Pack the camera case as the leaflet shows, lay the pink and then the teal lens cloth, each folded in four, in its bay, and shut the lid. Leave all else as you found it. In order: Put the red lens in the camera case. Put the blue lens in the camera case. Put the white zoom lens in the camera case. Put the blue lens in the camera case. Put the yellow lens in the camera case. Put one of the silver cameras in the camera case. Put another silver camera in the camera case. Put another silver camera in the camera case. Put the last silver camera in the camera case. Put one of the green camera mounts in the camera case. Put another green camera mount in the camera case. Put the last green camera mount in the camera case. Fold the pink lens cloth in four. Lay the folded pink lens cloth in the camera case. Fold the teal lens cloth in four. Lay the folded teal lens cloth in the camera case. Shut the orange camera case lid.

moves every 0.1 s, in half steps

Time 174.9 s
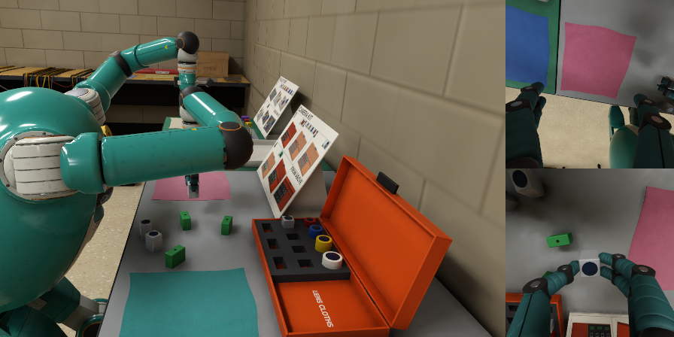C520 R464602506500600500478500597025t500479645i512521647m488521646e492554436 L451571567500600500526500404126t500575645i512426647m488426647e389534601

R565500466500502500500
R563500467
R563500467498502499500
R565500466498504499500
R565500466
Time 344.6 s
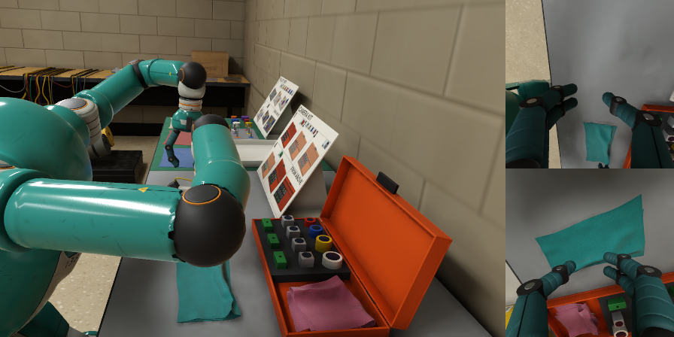C520 R482604428500600500508500600040t500471646i512528647m488528647e488554353 L458587509493600499599507513036t500527646i512474647m488474647e415537565

R492506510500480500500 L482490529500500494500
R493504508500482500500 L483490526500500494500
R493504506500484500500 L485492522501500496500
R495504507500486500500 L486492518501500496500
R496504505500490500500 L490494515
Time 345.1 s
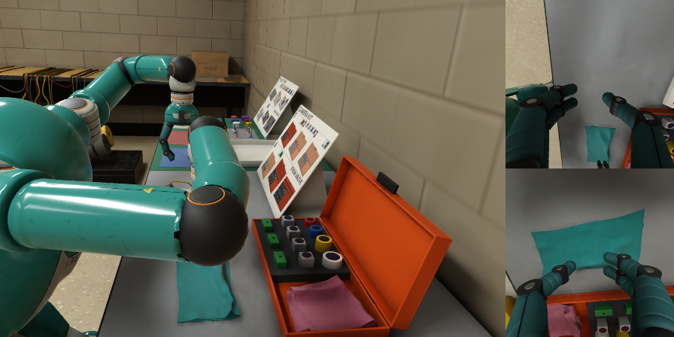C520 R481605430500600500492500600040t500471646i512528647m488528647e489555356 L454585516499600500599502513036t500527646i512474647m488474647e403536567

R497502503500492500500 L493496512501500498500
R499502504500494500500 L494498509501500498500
R499502502500496500500 L495498507
hold
R500500500
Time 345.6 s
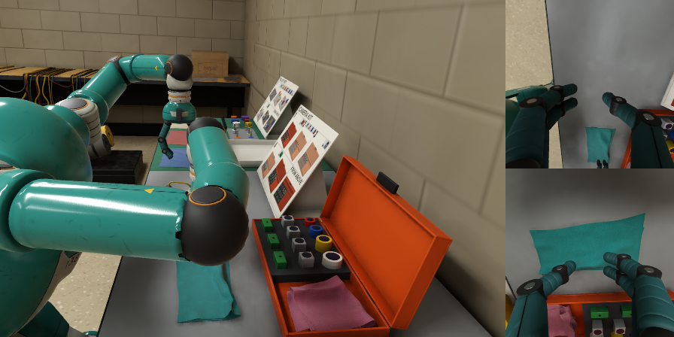C520 R480606430500600500487500599040t500471646i512528647m488528647e489556356 L453584518499600500599501513036t500527646i512474647m488474647e399536567

hold
hold
R500504500
R500510500
R500518500
R502526501
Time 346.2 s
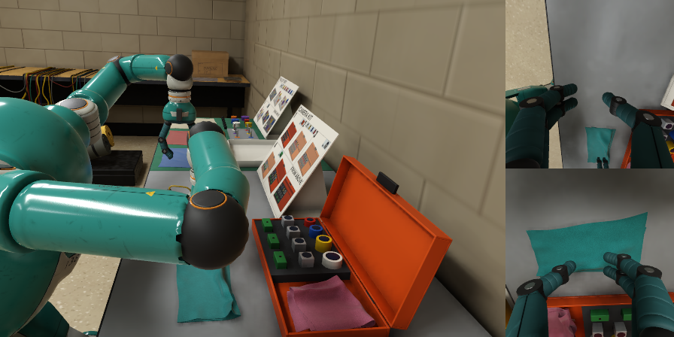C520 R480608430500600500487500599040t500471646i512528647m488528647e489557356 L453584518499600500599501513036t500527646i512474647m488474647e399536567

R503530499500498500500
R503530499
R500530500
R500530500
R500530500
